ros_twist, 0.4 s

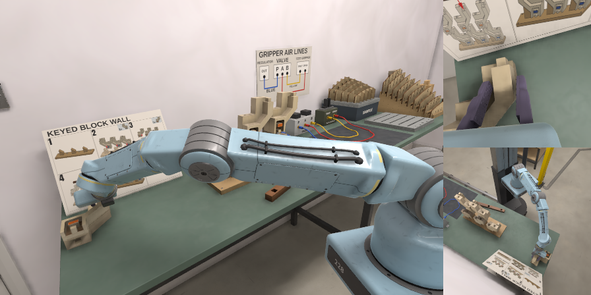R 758 -400 59, 23 -65 -72, -94 -33 0, 39. Camera 479 292 455, -13 -92 -37, -98 17 -8

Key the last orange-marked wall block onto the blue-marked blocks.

twist: {linear: {x: 0.013, y: -0.013, z: -0.015}, angular: {x: 0.00, y: 0.00, z: 0.00}}
gripper: {position: 0.036}
